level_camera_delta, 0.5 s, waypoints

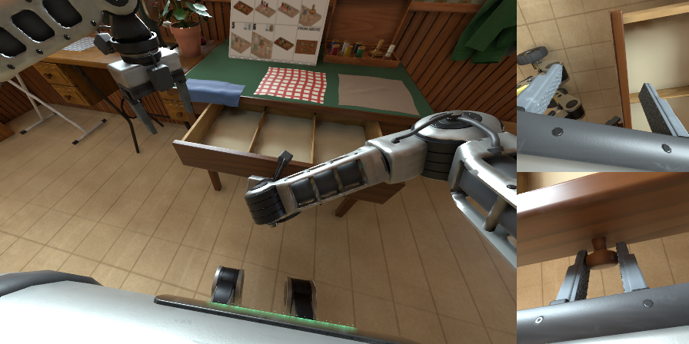R 46 420 288, 16 70 69, 97 0 -23, 32. L -203 236 347, 0 100 0, 59 0 81, 90. Base. Head 8 52. Camera 1102, 0 79 62, 100 0 0

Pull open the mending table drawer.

R497500490500500500494 L500500500 B500500500 E499500
